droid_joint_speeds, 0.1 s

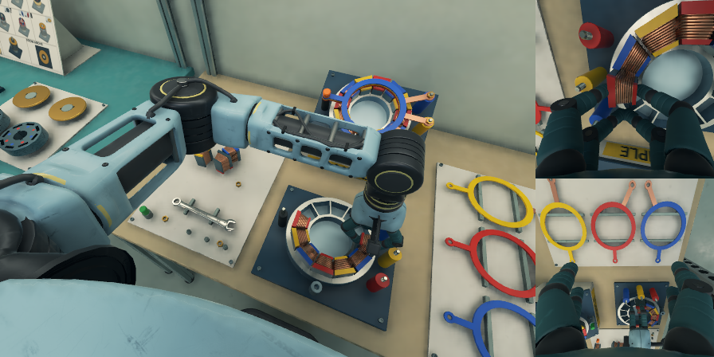R joints 133 74 -119 112 -75 98 36, 414 -340 1131, 0 0 -100, -100 0 0, 112, tips 19 -66 131, 19 66 131, -19 66 131, -19 -66 131. L joints 77 8 -90 98 77 -81 0, 370 -94 959, -1 -16 -99, -1 99 -16, 26, tips 18 19 130, 19 -23 131, -19 -5 130, -19 5 130. Torso joints 757. Base. Camera 119 25 1445, 51 21 -83, 38 -93 0

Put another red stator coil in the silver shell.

[0.00, 0.00, 0.00, 0.00, 0.00, 0.00, 0.00, 0.00, 0.000, 0.000, 0.000, 0.000, 0.000, 0.000, 0.000, 0.000, 0.000, 0.000, 0.000, 0.000, -0.05, -0.01, -0.05, -0.03, -0.05, 0.05, -0.01, 0.89, 0.000, 0.000, 0.000, 0.000, 0.000, 0.000, 0.000, 0.000, 0.000, 0.000, 0.000, 0.000, 0.000, 0.000, 0.000, 0.00]
